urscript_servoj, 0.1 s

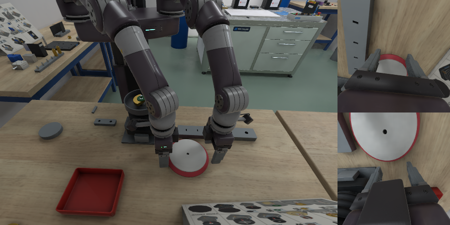R joints -21 88 6 37 0 49 -57, 569 6 36, 0 0 -100, 98 -21 0, 70. L joints -2 88 6 37 0 49 -100, 605 174 36, 0 0 -100, 98 -21 0, 70. Torso joints 880. Base. Camera 851 -71 499, -69 23 -68, 30 95 2
servoj([-0.3663, 1.5381, 0.0970, 0.6539, 0.0023, 0.8491, -0.9925]) # right
rq_move(65) # right
servoj([-0.0275, 1.5427, 0.1004, 0.6378, -0.0004, 0.8577, -1.7528]) # left
rq_move(64) # left
set_torso([0.880])
set_base([0.000, 0.000, 0.0000])

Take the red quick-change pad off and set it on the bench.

servoj([-0.3658, 1.5660, 0.0868, 0.6308, 0.0022, 0.8542, -0.9929]) # right
servoj([-0.0272, 1.5771, 0.0852, 0.6094, -0.0009, 0.8656, -1.7529]) # left
set_base([0.000, 0.000, 0.0002])
